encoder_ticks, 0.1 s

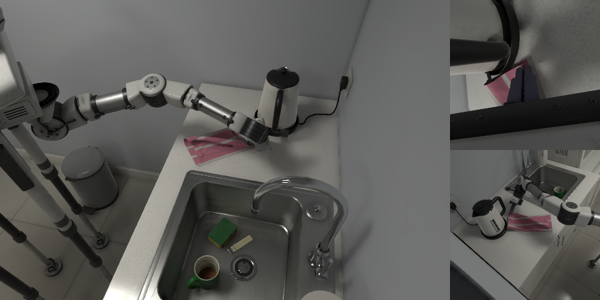R joints 14 101 105 54 -67 -92 -42, 876 -351 953, 55 36 -76, -25 -79 -56, 2. Torso joints 605. Camera 329 -945 1773, 36 57 -74, 84 -54 0
2205,3197,3242,2666,1281,1001,1569,2,605

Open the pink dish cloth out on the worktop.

2224,3175,3246,2596,1290,1010,1563,0,605
